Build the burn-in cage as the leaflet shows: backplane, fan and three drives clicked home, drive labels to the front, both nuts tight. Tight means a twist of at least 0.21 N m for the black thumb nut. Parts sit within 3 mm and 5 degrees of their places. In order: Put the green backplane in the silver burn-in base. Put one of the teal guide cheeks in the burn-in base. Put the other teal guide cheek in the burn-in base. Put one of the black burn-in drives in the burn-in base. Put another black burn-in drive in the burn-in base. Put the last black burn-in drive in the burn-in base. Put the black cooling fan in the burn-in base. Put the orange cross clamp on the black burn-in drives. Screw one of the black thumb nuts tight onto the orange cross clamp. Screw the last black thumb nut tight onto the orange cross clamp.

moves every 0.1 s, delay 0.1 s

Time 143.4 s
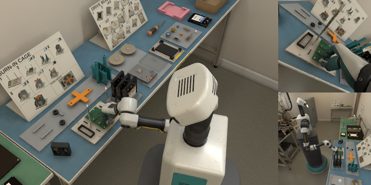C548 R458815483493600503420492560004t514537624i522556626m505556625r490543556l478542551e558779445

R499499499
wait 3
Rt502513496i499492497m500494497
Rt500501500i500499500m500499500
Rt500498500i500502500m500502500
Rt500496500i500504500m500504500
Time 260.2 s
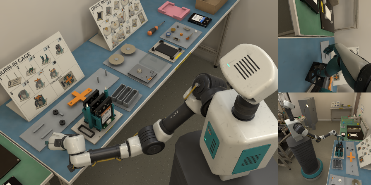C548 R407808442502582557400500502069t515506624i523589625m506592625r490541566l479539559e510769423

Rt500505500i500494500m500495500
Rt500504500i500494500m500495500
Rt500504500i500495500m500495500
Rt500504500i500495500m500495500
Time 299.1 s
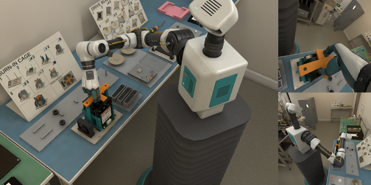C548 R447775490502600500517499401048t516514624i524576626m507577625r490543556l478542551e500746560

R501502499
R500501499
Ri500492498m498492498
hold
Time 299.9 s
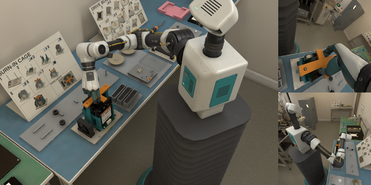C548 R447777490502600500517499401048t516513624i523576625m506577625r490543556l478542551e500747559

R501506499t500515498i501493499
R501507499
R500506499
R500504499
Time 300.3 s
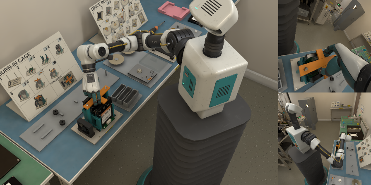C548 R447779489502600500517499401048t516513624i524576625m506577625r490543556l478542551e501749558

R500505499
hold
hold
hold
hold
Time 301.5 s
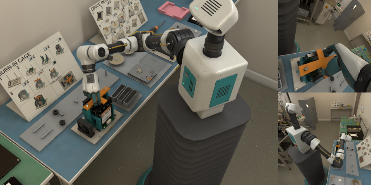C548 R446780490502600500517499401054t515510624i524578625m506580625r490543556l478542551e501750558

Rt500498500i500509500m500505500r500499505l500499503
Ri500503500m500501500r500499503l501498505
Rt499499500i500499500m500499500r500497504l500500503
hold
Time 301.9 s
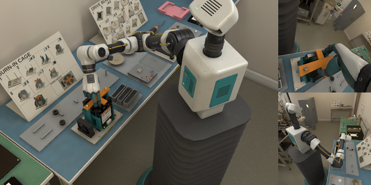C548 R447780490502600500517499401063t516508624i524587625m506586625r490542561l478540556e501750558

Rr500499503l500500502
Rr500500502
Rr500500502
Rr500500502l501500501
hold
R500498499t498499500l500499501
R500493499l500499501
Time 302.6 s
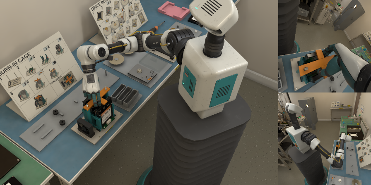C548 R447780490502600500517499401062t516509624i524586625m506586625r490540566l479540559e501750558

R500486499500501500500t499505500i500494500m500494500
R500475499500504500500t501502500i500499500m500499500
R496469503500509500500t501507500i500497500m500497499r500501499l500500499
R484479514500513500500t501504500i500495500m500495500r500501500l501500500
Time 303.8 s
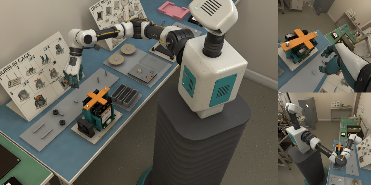C548 R421775513501600499472500404039t515520624i524574625m506574625r490540566l479539559e499734566

R498499501t500499500
Ri500501501m500501501
Ri500501500
Rr500500499l500500499
B499498504
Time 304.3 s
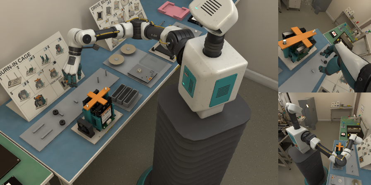C548 R420775513500600499471499404040t515519624i524574626m506574626r490540567l479539560e499735566

B498495516
B496492533
B494488548
B492485558
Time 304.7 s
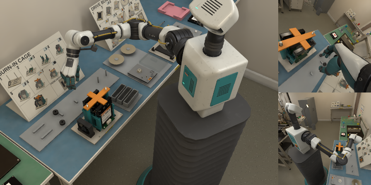C548 R417775506500600499478499402040t515519624i524574625m506574626r490540566l478539559e489735563

B492483564
B492483564
B493484559
B494487550
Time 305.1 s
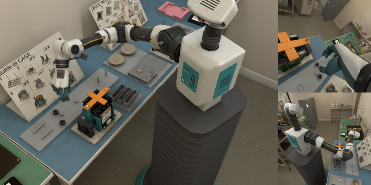C548 R411775489501600499495499400040t515519624i524574625m506574626r490540566l478539559e475735558

B496491535
B498496518
hold
hold
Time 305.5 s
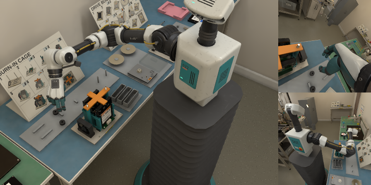C548 R409775476501600500506500400040t515519624i524574625m506574626r490540566l478539559e465735552

hold
hold
R499501501
R497509502500502500500
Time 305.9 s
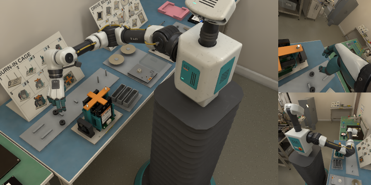C548 R410775476501600500506500400040t515519624i524574625m506574626r490540566l478539559e465735552

R494521504500503500500
R490536507500505500500
R486546510500507501500
R485551511501508501500
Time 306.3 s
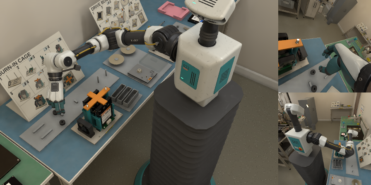C548 R407784478501600499502499400040t515519624i524574625m506574626r490540566l479539559e466740550

R485551511501507501500
R489541508500505501500
R493530505500504501500
R497518502
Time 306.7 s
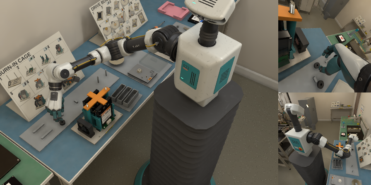C548 R400805483500600499492499400040t515519624i524574625m506574626r490540566l479539559e470753543

R500508500
hold
R501499500
hold
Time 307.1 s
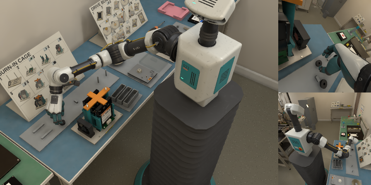C548 R400810483500600500490500400040t515519624i524574625m506574626r490540566l479539559e471754542

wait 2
R501501499
R500504500
R500509500
R501512500501500500500
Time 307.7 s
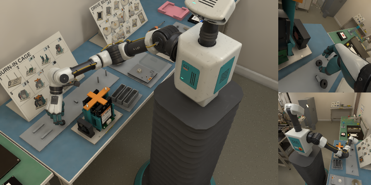C548 R399811483500600500490500400040t515519624i524574625m506574626r490540566l479539559e471755540

R501515500
R501515500t500505500i500496500m500494500
R501512499
R501507499t500505500i500496500m500494500
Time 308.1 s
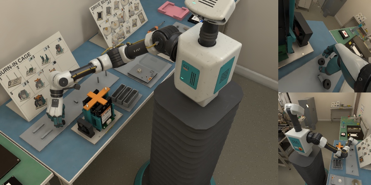C548 R399818483500600500490500400035t515522624i524573625m506571626r490540566l479539559e472758537

Rt500504500i500496500m500494499
Rt500504500i500496500m500494500
Rt500504500i500496500m500495500
Rt500499500i500496500m500500499
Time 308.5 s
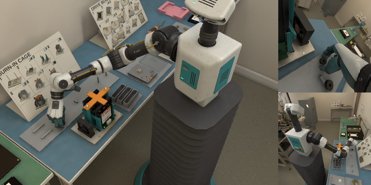C548 R399819483500600500490500400026t515525624i524568625m506565625r490540566l479539559e472759536

Ri500496500m500501499
Ri500495500
Rt500504499i500499500m500499500
Rt501510498i500499499m500496499r500500499l500501499
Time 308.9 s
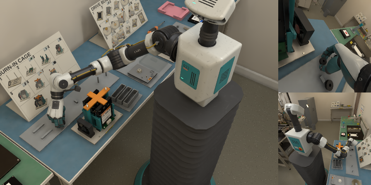C548 R399819483500600500490500400026t515524625i524564626m506566625r490540566l479539559e472759536

Rt501511498i499498499r500500497l501500497
Ri499496499m500496499l501501497
Rt500509498i499495498m500495498r500500497
Rr500500497l501500498
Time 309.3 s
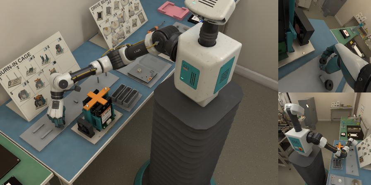C548 R399819483500600501490501400023t515527624i524565625m506565625r490540563l479540557e472759536

Ri499495499l500500498
Rt501509498r500500497l500500498
R501497499
R503486498r500501497l500501498
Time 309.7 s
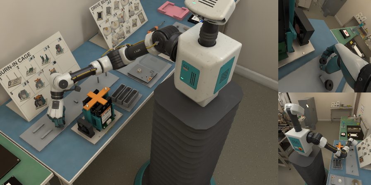C548 R399819483500600501490501400023t515527624i523565625m506564625r491540560l479540554e472759536

R505473495
R508459491
R511450488r499501498l500501498
R513445485
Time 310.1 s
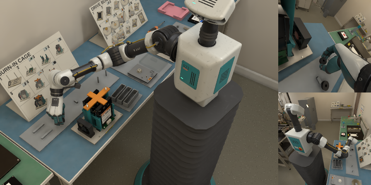C548 R401807481500600501490501400023t515527624i523565625m506564625r491541558l479541552e471753543

R513445485
R513445484t500511497i500494498m500495498r500502499
R513445485t501513497i499493498m500494498
R512447485
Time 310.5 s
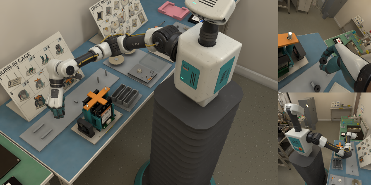C548 R405788475499600501490501400023t515527624i523565625m506564625r490542556l478542551e468745548

R511451487t501509498i499496499m499496499
R509463489
R506476493t501510498i500495499
R503488496t500509498
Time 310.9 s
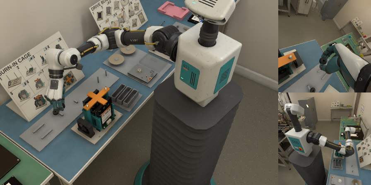C548 R409769470499600501490501400023t515527624i523565625m506564625r490543556l478542551e464737550

hold
hold
hold
B496499500
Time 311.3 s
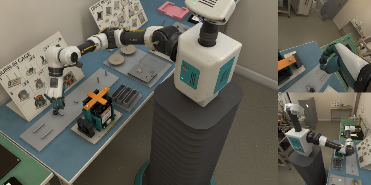C548 R410766469500600501490501400022t515527624i524565625m506565625r490543556l478542551e464737549

B485497500
B472495501
B463493501
B463493500
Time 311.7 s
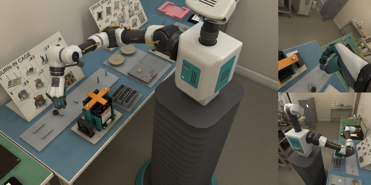C548 R413767473501600501490501400022t515527624i524565625m506565625r490543556l478542551e467736555

B470494500
B485497500
hold
hold
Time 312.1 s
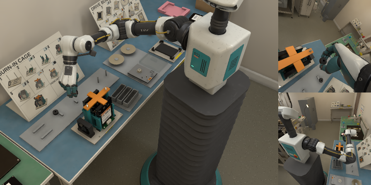C548 R423766488499600500490500400022t515527624i524565625m506565625r490543556l478542551e475737565

hold
hold
R505496506
hold
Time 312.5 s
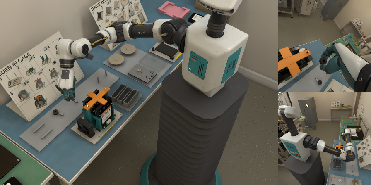C548 R420767484500600501490501400022t515527624i524565625m506565625r490543556l478542551e474736565

hold
hold
hold
hold
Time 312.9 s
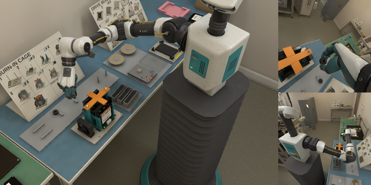C548 R421766485500600500490500400022t515527624i524565625m506565625r490543556l478542551e474736565

R507496492
R515494484
R525492474t502509498i498494498
R529494469
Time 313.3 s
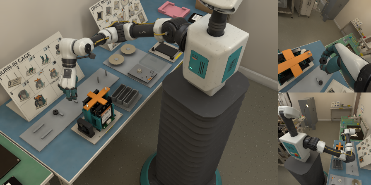C548 R424765481500600501490500400022t515527624i524565625m506565625r490543556l478542551e475742560

R522504475
R511516487t501510498m501495498
R503516497t500509498
R501509500499500500500m500496498
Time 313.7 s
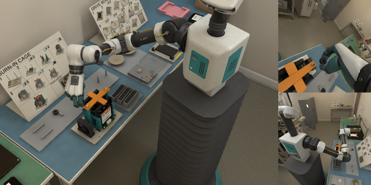C548 R432769472500600501490501400023t516527624i523565625m506564625r490543556l478542551e478752554

R501503500i500495499
R501501500
hold
hold
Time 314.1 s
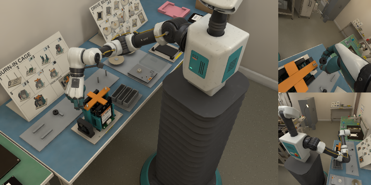C548 R431771473500600500490500400023t515527624i524565625m506564625r490543556l478542551e478752555

hold
hold
hold
R504498501
R507498504
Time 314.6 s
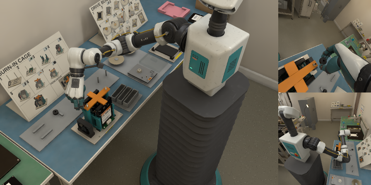C548 R431771473500600500490500400023t515527624i524565625m506564625r490543556l478542551e478752555

R511498508
R513497509
R511498508
R508499504
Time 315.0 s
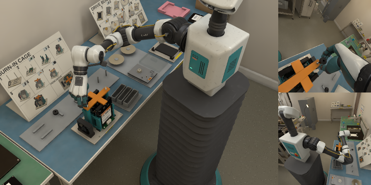C548 R435770476500600500490500400023t515527624i524564625m506564625r490543556l478542551e478744563

R504501501
hold
hold
hold
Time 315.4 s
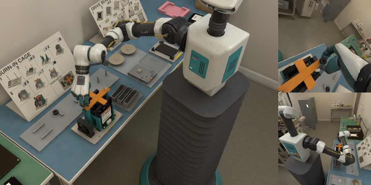C548 R437771477500600500490500400023t515527624i524564625m506564625r490543556l478542551e478739568

R501499499
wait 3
R500499499
R500500499
R500502500
R501504500
R501505499501500501500
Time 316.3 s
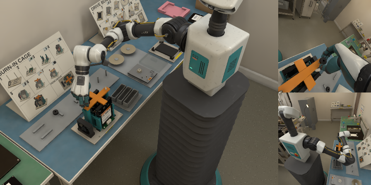C548 R437772477500600500490500400023t515527624i524564625m506564625r490543556l478542551e478739568

R501504498
R501503499t499510498i499494498
Rt499509498m500496499
R501499499t500509498
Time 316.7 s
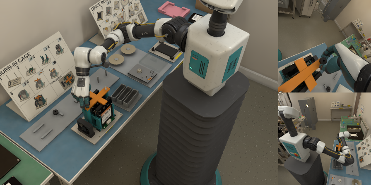C548 R437774477499600500490500400022t515527624i524564625m506564625r490543556l478542551e479741567

hold
hold
hold
R501500499
R501502499
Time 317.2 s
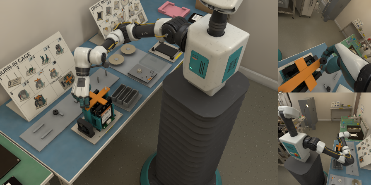C548 R437774477499600500490500400023t514527624i524564625m506565625r490543556l478542551e479742567

R501504499
R501504499
hold
hold
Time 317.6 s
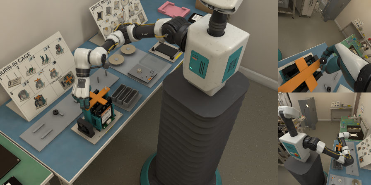C548 R437776477499600500490500400022t514527624i524564625m506565625r490543556l478542551e480743566

R501500500500507500500t502512497i499493498m500494498
R501500499500515500500t502513497i499492498
R501500500500525500500
R501500500500532500500
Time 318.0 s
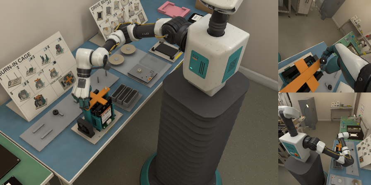C548 R437776477499600500477500403022t514527624i524564625m506565625r490543556l478542551e482743568

R501500499500534500500
R501500499500533499500
R501500499500526499500
R501500499501517500500t502509498i499494498m500495498
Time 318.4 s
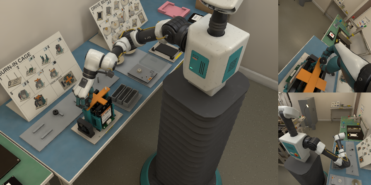C548 R437776477500600500437500423022t514528624i524564625m506565625r490543556l478542551e489758560

R501499499501505500500t501503499i500498499m500498499
R501499499501498500500t500499500i500501500m500501500
R499499498500499500500t500497500i500503500m500503500
R498499494500504500500t500495500i500505500m500505500
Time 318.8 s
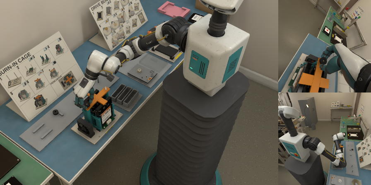C548 R436776477500600500432500427025t514526624i524565625m506566625r490543556l478542551e490761557

R499498488500503500500t500493500i500509500m500508500r500498504l500499504
R501498482500499500500t501494500i500507501l500499503
R500499481500497501500i500504500r500498507l501498505
R497499483500497501500r500500504l500500503
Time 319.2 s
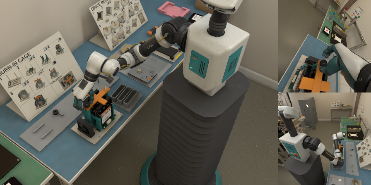C548 R436775474501600500430500429041t514517625i524573625m506573625r490542559l478541553e492768547

R493499487501497500500t501504500r500500504l500500503
R489498491501497500500t501506499r500500502l500500503
R486499496500497500500t499509499r500500502l500500502
R485499501500496501500t496510499r500500502
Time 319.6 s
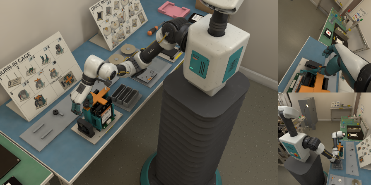C548 R433776468501600501433501425046t520513625i524574625m506574625r490541564l478540558e491771536

R487499508500496501500t492510499l501500501
R490500513500496501500r500499501
R496500517500497500500t488499500
R504500516500496500500t490493501l500499501
